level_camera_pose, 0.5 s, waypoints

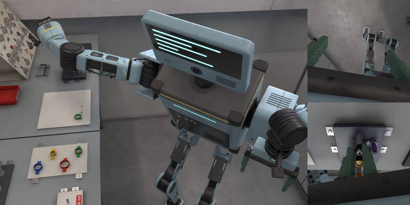R -450 863 1287, 21 98 4, -38 4 93, 14. L 339 707 485, 0 100 0, -85 0 53, 110. Base. Camera 951, 2 66 75, 100 -3 0
R387716572521598504462504593014 L585677371500600500415500553110 B500500500

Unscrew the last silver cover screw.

R387716572521598504483500598000
